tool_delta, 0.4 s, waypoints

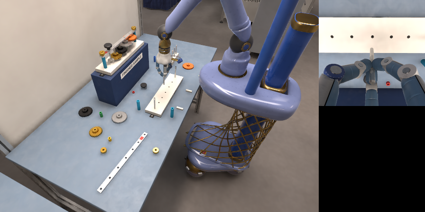R 24 667 908, 0 100 1, -81 0 -59, 2, tips 0 -9 146, 8 4 146, -8 4 146. Base. Camera 822, 0 71 70, 100 0 0

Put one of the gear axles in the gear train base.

R538540534499500500501t500514492i482490487m518490487
